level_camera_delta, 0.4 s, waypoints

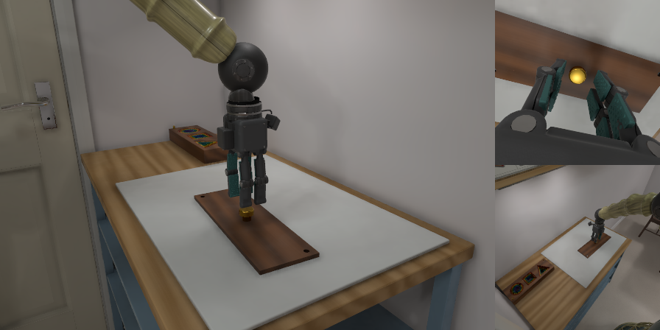R -8 282 670, 0 100 1, 43 0 -90, 44. Base. Camera 358, -1 32 95, 100 2 0

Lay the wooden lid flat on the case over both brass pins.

R500534500 B500500500
